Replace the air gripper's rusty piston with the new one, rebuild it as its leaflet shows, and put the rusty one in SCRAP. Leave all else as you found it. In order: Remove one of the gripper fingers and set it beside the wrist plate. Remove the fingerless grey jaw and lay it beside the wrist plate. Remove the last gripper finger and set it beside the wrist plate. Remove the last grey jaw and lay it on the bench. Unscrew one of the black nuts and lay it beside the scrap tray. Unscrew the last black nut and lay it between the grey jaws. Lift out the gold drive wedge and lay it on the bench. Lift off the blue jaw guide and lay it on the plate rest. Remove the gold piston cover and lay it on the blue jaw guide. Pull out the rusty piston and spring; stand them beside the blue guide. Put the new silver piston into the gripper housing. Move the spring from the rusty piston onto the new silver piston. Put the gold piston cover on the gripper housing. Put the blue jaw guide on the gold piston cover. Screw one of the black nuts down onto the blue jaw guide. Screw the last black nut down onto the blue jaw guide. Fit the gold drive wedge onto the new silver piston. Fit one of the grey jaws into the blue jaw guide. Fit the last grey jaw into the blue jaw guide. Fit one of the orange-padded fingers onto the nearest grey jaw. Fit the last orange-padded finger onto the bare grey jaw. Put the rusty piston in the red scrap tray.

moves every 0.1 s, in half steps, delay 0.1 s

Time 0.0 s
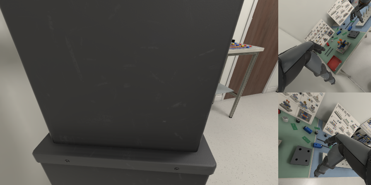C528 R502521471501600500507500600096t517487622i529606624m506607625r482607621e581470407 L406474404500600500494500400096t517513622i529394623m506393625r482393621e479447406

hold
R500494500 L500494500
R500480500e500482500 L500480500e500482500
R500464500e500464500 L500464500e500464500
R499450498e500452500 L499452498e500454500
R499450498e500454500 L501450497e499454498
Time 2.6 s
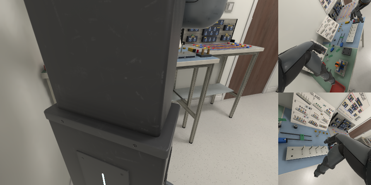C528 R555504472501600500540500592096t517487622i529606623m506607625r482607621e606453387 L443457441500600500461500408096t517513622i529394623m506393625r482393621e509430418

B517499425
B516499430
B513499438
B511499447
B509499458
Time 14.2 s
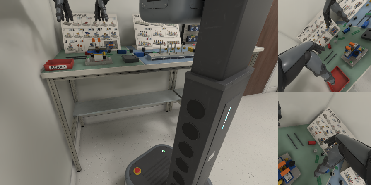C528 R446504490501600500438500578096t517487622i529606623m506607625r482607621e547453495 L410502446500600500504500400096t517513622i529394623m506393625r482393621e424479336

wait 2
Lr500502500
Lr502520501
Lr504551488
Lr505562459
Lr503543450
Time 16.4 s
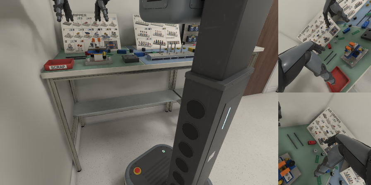C528 R446504489501600500438500579096t517488622i529605624m506605625r487540567e547453495 L410502446500600500504500400096t517512622i529395624m506395625r487459567e424479336

R507514454500518500500t500511501i499488500m500488500 L506536508t500489501i499512500m500512500
R509520433500526500500t500511500i499489500m500488500 L506546508500504500500t500489500i499511500m500512500
R511526417500532500500t500509500i499488500m500488500 L505540507t500491499i499512500m500512500
R512526415500534500500t500510500i499488500m500488500 L502526504502502499500t500490500i499512500m500512500
R511522426500530500500t500511500i499489500m500488500 L501510502t500488500i499512500m500512500
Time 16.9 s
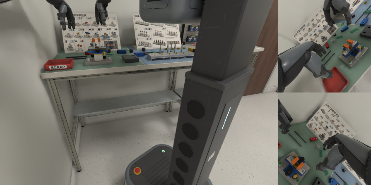C528 R448509474500600500457500590063t517506624i527585625m506586625r487540567e537454490 L411512448500600500502500400063t517494624i527415625m506414625r487459567e425483337

R509518442500524500500t500510500i499490500m500489500 L502502499500500500500t500488500i499510500m500511500
R507514460500516500500t500509500i500495500m500495500 Lt500490500i500505500m500505500
R505508474499510498500t500498500i500499500m500499500 L501500502t500498500i500503500m500504500
R502504488t500509498i499493499m500494498r500500499 Lt500498500
Rt500501500i500498500m500498500r500501500 Lt500498499i500503499m500503499
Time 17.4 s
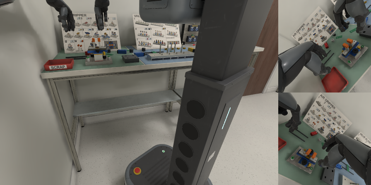C528 R449513461500600500473500596043t517516624i526575625m506575625r487540567e530455485 L411513448500600500501500400039t517482624i526426625m506426625r487459567e425484337

Rt500506499i500497500m500497500r500501500 Lt500489498i499506499m500506499r500500498
Rt500500501i500502500m500502501r500500501 Lt500498500i500501500m500501500r500501500
Rt500501500 Lt500501501i500498501m500498501
Lr500500501
Ri500501500 Li500498500
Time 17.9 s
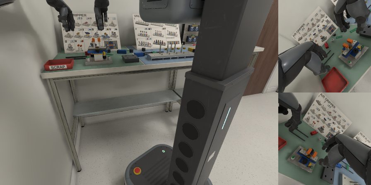C528 R449513461500600500473500596036t517521624i526572624m506573625r487540567e530455485 L411513448500600500501500400033t517478624i526428625m506428625r487460566e425484337

hold
hold
R502508506t500502500m500499500
R503520512t500508499i500497500m500496499r500500498 L499500498
R504538514t500501500i500500501m500499500r500500499 L500500500
R502552510t500508498i500496499m500496499r500500498e506532504
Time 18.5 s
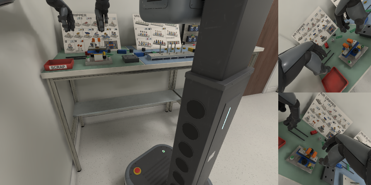C528 R450517463500600500473500596029t517525623i526571625m506571624r487540566e531457486 L411513448500600500501500400036t517479624i526427625m506427625r487460567e425484337

R500560504t500498500i500499500m500500501r500500501
R501564502
R500562500
R499558498t500498501
R500546500
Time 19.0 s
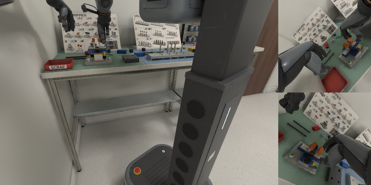C528 R450534464501600500472500596031t517524623i526571625m506571625r487540567e531466485 L411513448500600500501500400036t517479624i526427625m506427625r487460567e425484337

R501534502
R500524500
R502520499
hold
R500502500
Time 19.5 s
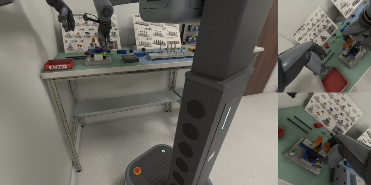C528 R450540464500600500472500596031t517523624i526571625m506571625r487540567e530468484 L411513448500600500501500400036t517479624i526427625m506427625r487460567e425484337

hold
Rt500506500i500495500m500494500
hold
Rt500506500i500495500m500494500
Rt500505500i500495500m500494500
Rt500505500i500495500m500494500
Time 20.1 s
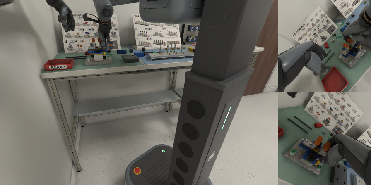C528 R450540464500600500472500596019t517529624i525565625m506564625r487540567e530468484 L411513448500600500501500400036t517479624i526427625m506427625r487460567e425484337

Rt500505500i500495500m500494500
Rt500506500i499494500m500498499
Rt500506498i500497499m500495498
Rt501514496i499493498m500490496r500500498
R499506498500500500500t502522492i499490496m500486495r500500497
